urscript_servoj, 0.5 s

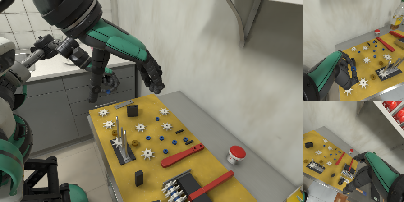R joints 17 130 37 92 -55 89 -155, 394 -302 435, 0 0 -100, 100 0 0, 96, tips 15 -12 123, 21 106 124, 4 106 125, -13 107 122, -28 104 102. L joints 118 45 -78 123 80 -79 89, 443 12 222, 1 -38 -93, -100 -1 0, 6, tips 18 -32 106, 18 -61 108, 6 -45 63, -10 -43 56, -22 -42 51. Torso joints 215. Base. Camera 299 -564 613, 42 69 -59, 87 -49 6
servoj([0.3014, 2.2765, 0.6390, 1.6114, -0.9678, 1.5579, -2.7100]) # right
rq_move(0) # right
set_thumb([0.015, -0.012, 0.123]) # right
set_index([0.021, 0.106, 0.124]) # right
set_middle([0.004, 0.106, 0.125]) # right
set_ring([-0.013, 0.107, 0.122]) # right
set_little([-0.028, 0.104, 0.102]) # right
servoj([2.0537, 0.7872, -1.3570, 2.1455, 1.4044, -1.3742, 1.5591]) # left
rq_move(240) # left
set_thumb([0.018, -0.032, 0.106]) # left
set_index([0.018, -0.061, 0.108]) # left
set_middle([0.006, -0.045, 0.063]) # left
set_ring([-0.010, -0.043, 0.056]) # left
set_little([-0.022, -0.042, 0.051]) # left
set_torso([0.215])
set_base([0.000, 0.000, 0.0000])

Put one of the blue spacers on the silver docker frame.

servoj([0.3012, 2.2787, 0.6405, 1.6093, -0.9665, 1.5587, -2.7098]) # right
servoj([2.1186, 0.3892, -1.4179, 1.9571, 1.3422, -1.4034, 1.7714]) # left
rq_move(255) # left
set_thumb([0.017, -0.035, 0.104]) # left
set_index([0.019, -0.054, 0.105]) # left
set_middle([0.006, -0.045, 0.064]) # left
set_ring([-0.010, -0.043, 0.055]) # left
set_little([-0.022, -0.041, 0.051]) # left
set_base([0.000, 0.000, 0.0002])
